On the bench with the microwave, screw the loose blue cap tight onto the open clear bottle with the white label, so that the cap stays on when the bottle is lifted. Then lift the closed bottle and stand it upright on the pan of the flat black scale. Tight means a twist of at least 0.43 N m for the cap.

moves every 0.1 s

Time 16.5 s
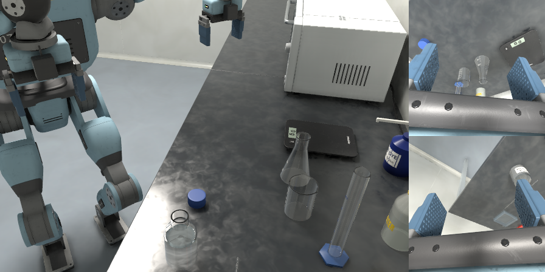C536 R431586390500600500585500553094e337574394 L512592489500600500585500553094e510529588

hold
R501502500502502499500e498498500 L501503501497499500500
R503506499504505498500e496496499 L502507503492499501500
R506510498507508496500e495498498 L505515507487497501500
R509514498509510494500e494500498 L508523511483495502500
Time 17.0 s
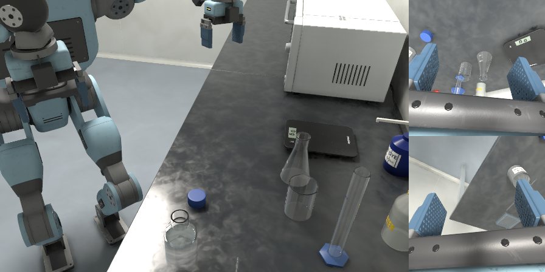C536 R433589390505600508589492545094e336573394 L513596491499599485583509555094e512534595

R509516498510511494500e494506498 L508529514482494503500
R509513498510511494500 L509529515483494503500e506558544
R509513497510511494500 L509529515484494503500e504569540
R507513497509510494500 L507526514487494503500
R506511498507508495500 L506523511491496502500
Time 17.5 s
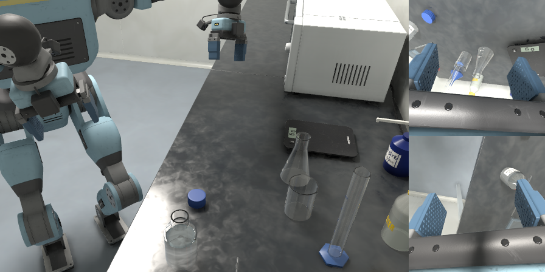C536 R438596388519595523594476523094e334579393 L518611499497590457576530558094e515572618

R506509498506507496500 L505520508493497502500e495598510
R505508497506507496500 L505519509494496502500e489585504
R505508498506507496500 L506519511494496502500e483562508
R507512498508509495500 L507527513493495503500e476557512
R510516496512513493500 L510540517492493505500e465564515
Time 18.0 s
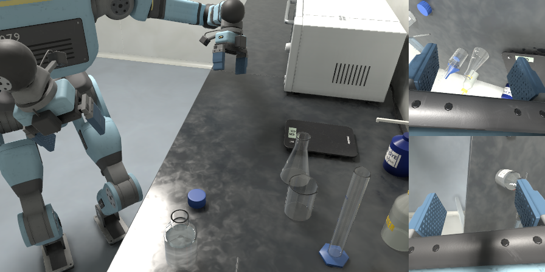C536 R441602387531589532594466504094e333586392 L521625505497583444569542559094e507616623

R513520495514516492500 L509548509493492506500e465561508
R514521494515517491500 L504548493495492506500e478541498
R513521494515517490500 L495538473498492506500e499518486
R513520493515517490500 L488524457501492506500e517504471
R513519493514516491500 L485512451503492505500e526498460
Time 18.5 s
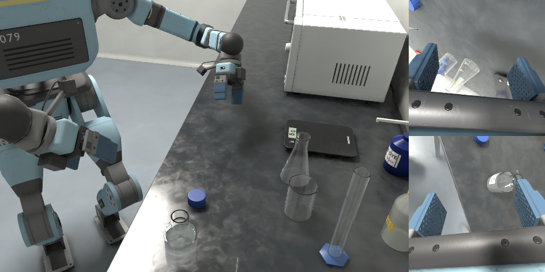C536 R449613384557571541582456463094e329601393 L520645493496580440554552566094e501635618

R512519493513515492500 L486506453504492505500e525499455
R511517494513515492500 L486503454506492505500e518511446
R512518494514516491500 L484502451508492505500
R513519493515517491500 L483502448510492504500
R514520493515517491500 L483503448512492504500
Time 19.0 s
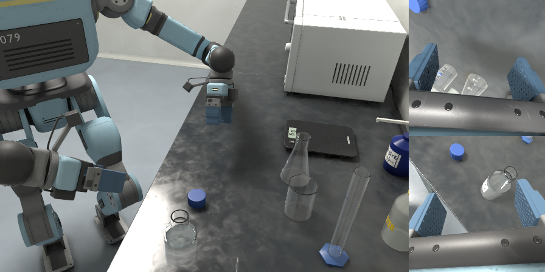C536 R456623380579549537558460429094e327616396 L511647466497588452538545581094e510642585

R514519494514517491500 L483503449514491503500
R514518494514517491500 L483503450515491502500
R515518493514517490500 L483503450516491502500
R515519494515517490500 L483503450516491502500
R516518495515516491500 L483504450517490501500e487486429
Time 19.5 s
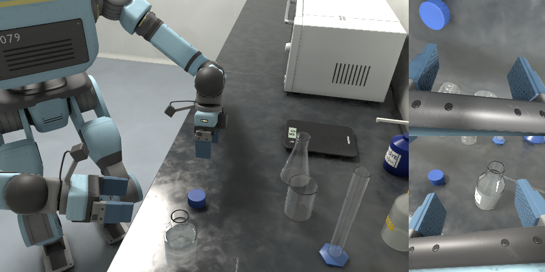C536 R464634377595526519525476406094e327631402 L502649438498598481520519596094e506644543

R516517495514516491500 L482508451517490500500e491472435
R515516495513516491500 L485512455515491500500e492468445
R514514496512514493500 L489517463509492500500e487482458
R512511497510512494500 L492522473504494500500e485497473
R509508499507509495500 L495523486501497500500
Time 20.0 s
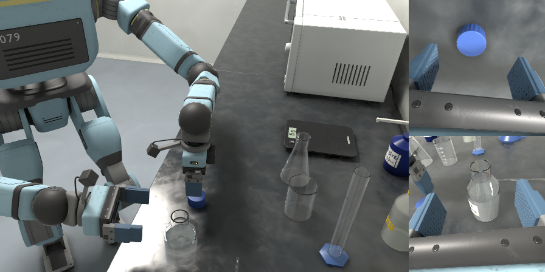C536 R472641374599510498498497400094e331641409 L495658417500600501506499600094e500633515

R506506500505506497500 L498518495
L500509499
R501500500
hold
hold
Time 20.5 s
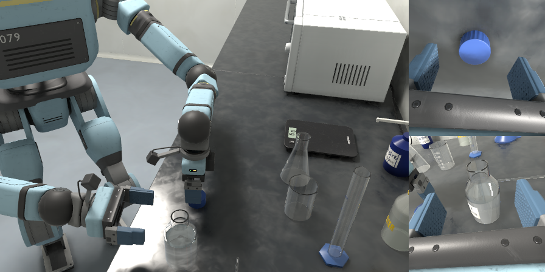C536 R473642374599509494494500400094e333642410 L495661417500600500506500600094e498635514

R506508499 L501505500499500500474
R513517498 L502510499
R521525497 L503515499
R526528496 L503517498
R529527497 L502516499
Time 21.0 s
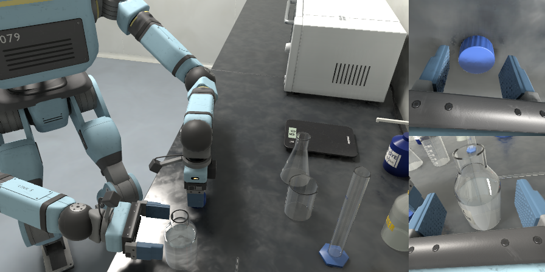C536 R483653373599509495495500400094e345646420 L496668416500600500506500600068e498637515

R529522497 L501514500
R524515498 L500511500
R517509499 L500508500
R509504499 L500504500
hold
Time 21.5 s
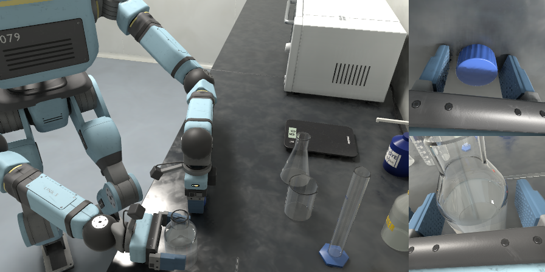C536 R492660372599509495495500400094e363641428 L496673416500600499505501600068e496639516

R500500500
hold
R500500500500500500462 L500500500500500500464
hold
hold
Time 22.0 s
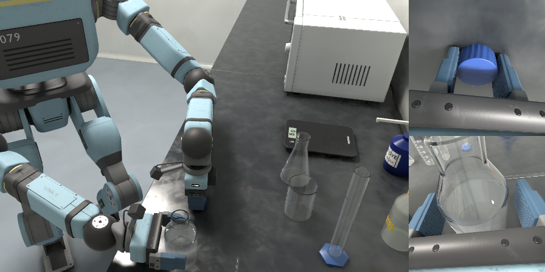C536 R492659372599509495495500400081e363641428 L496673416500600499505501600045e497639516

hold
hold
hold
L500498500
L499491498500499500500
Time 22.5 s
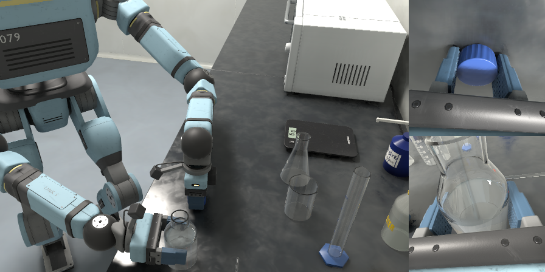C536 R492659372599509495495500400068e363641428 L496672416500600500505500600045e497639516

L498484496500497500500
L497479495500493500500
L497477495500488500500
R499497501 L497475494500484500500e499491491
R498494502 L496474493501482500500e498490489
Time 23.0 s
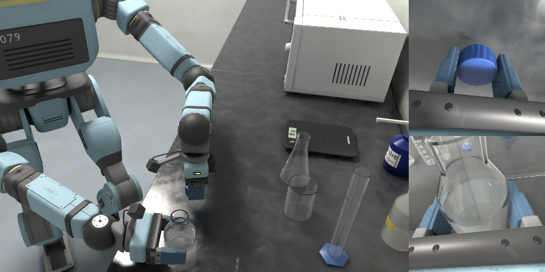C536 R492659373599509495494500400068e362641428 L495660413500600500484500599045e496635512

R497491504 L495473493501482500500e497490488
R496491508 L495472493500482500500
R494493512 L497471493500482500500e498488489
R493496514 L496473493500483500500e503481490
R492497515 L495473492500483499500e507474491
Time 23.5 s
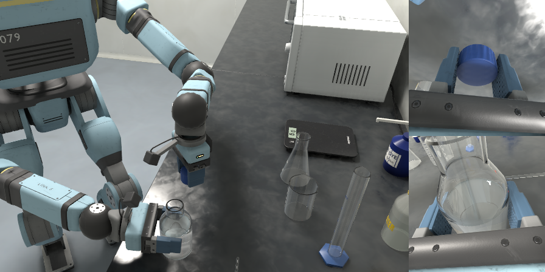C536 R489656378599509494494500400068e355646425 L493645409500600500452500588045e496628505

R492498516 L495473491500482500500e508471491
R492499515 L494474490500482500500e504473489
R493501513 L493475488500482500500e496480486
R495504510 L491478485500482500500e489487483
R496506507 L490481482500482500500e486488481
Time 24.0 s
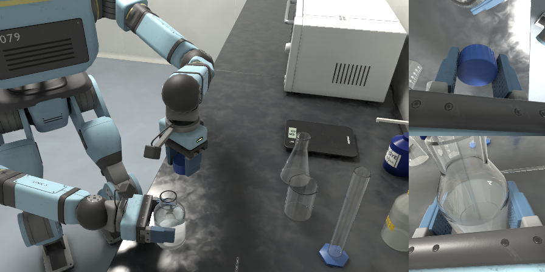C536 R486658385599509495495500400068e347650424 L489631402500600500424500565045e495615498

R498505505 L489485479500482500500
R498503503 L488488478500483500500
R499501502 L487493479499484499500
L489496481499486499500
L492499485500489500500
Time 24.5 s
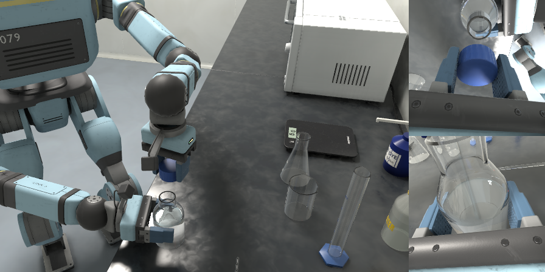C536 R485659386599509495495500400068e346652424 L483627390500600501408500540045e485609487

L494500490500492500500
L496500495
hold
L500500500
hold
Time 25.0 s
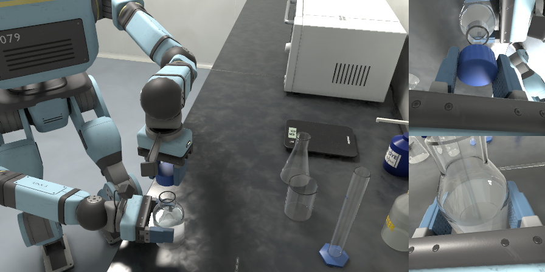C536 R485659386599509495495500400068e346652424 L482627388500600500406500535045e482608484

L500501500
L499506498500499500500
L499512496
L499517496
L499519497499499500500
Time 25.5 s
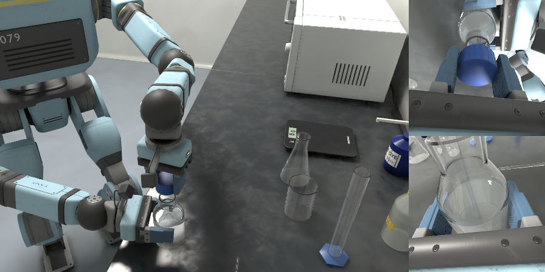C536 R485659386599509495495500400068e346652424 L481633386500600500406500534045e481610484

L499518499
L500515500
L500510500
L500507500
hold
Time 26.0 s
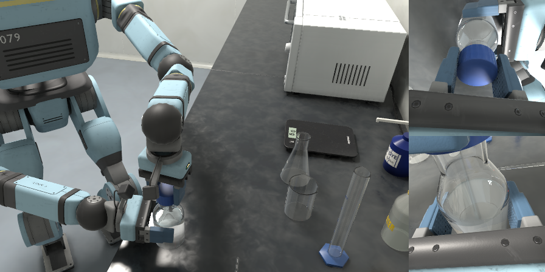C536 R485659386599509495495500400068e346652425 L481640386500600500406500534045e480613484

hold
hold
L500504501
L500508501
L500508500e502500502
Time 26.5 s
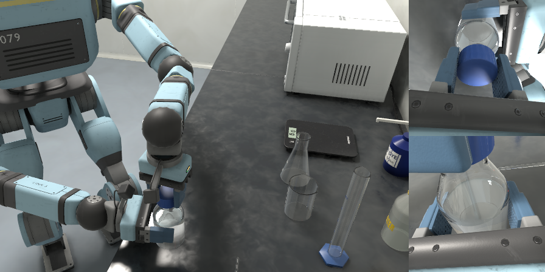C536 R485659386599509495495500400068e346652424 L481642386500600500406500534045e480615485

L500506499500504500500e501498500
L500503500500523500500e502498501
L500503500500543500500
L500503500500551500500
L500503500500553500500
